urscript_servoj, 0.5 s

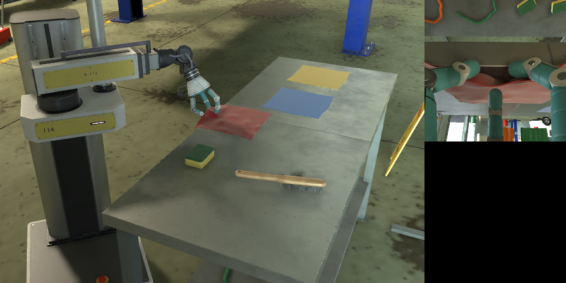R joints -97 9 22 -26 -73 -4, 85 552 18, 38 34 -86, -30 93 24, 37, tips 0 -28 144, 22 13 143, -21 13 143. Torso joints 600. Camera 1637 34 792, -83 28 -48, 32 95 0
servoj([-1.6927, 0.009, 0.022, -0.4495, -1.2748, -0.0618])
rq_move(189)
set_thumb([0.000, -0.028, 0.144])
set_index([0.022, 0.013, 0.143])
set_middle([-0.021, 0.013, 0.143])
set_torso([0.600])

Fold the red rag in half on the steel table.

servoj([-1.6959, 0.009, 0.022, -0.4507, -1.2761, -0.0589])
rq_move(221)
set_thumb([0.000, -0.020, 0.144])
set_index([0.016, 0.009, 0.143])
set_middle([-0.015, 0.008, 0.144])
